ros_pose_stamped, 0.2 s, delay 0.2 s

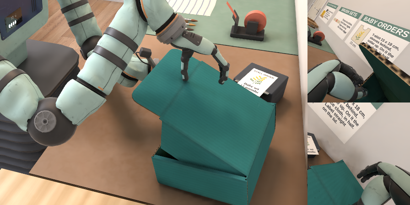R 586 -79 218, 17 0 -99, 99 0 17, 66, tips 12 0 105, 18 79 105, 3 79 105. L 586 13 152, 92 -37 -8, -37 -93 0, 0, tips 12 -32 105, 18 -44 105, 3 -44 105. Base. Camera 657 -693 642, -22 74 -63, 96 28 0
right_pose: {position: {x: 0.5860, y: -0.0786, z: 0.2176}, orientation: {x: 0.704, y: 0.705, z: 0.058, w: 0.059}}
right_gripper: {position: 0.0657}
right_thumb: {thumb_x: 0.0116, thumb_y: 0.0005, thumb_z: 0.1048}
right_index: {index_x: 0.0177, index_y: 0.0790, index_z: 0.1053}
right_middle: {middle_x: 0.0031, middle_y: 0.0786, middle_z: 0.1051}
left_pose: {position: {x: 0.5856, y: 0.0127, z: 0.1524}, orientation: {x: 0.723, y: -0.141, z: 0.665, w: 0.128}}
left_gripper: {position: 0.0000}
left_thumb: {thumb_x: 0.0121, thumb_y: -0.0319, thumb_z: 0.1047}
left_index: {index_x: 0.0179, index_y: -0.0438, index_z: 0.1046}
left_middle: {middle_x: 0.0032, middle_y: -0.0441, middle_z: 0.1051}
base: {forward: 0.0000, left: 0.0000, turn_left: 0.000}

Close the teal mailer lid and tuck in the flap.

right_pose: {position: {x: 0.5880, y: -0.0781, z: 0.2229}, orientation: {x: 0.704, y: 0.705, z: 0.059, w: 0.060}}
right_gripper: {position: 0.0640}
right_thumb: {thumb_x: 0.0151, thumb_y: 0.0016, thumb_z: 0.1047}
right_index: {index_x: 0.0178, index_y: 0.0789, index_z: 0.1053}
right_middle: {middle_x: 0.0030, middle_y: 0.0792, middle_z: 0.1051}
left_pose: {position: {x: 0.5855, y: 0.0129, z: 0.1534}, orientation: {x: 0.722, y: -0.140, z: 0.666, w: 0.128}}
left_thumb: {thumb_x: 0.0160, thumb_y: -0.0405, thumb_z: 0.1020}
left_index: {index_x: 0.0177, index_y: -0.0411, index_z: 0.1037}
left_middle: {middle_x: 0.0035, middle_y: -0.0402, middle_z: 0.1035}
base: {forward: 0.0001, left: 0.0002, turn_left: 0.000}
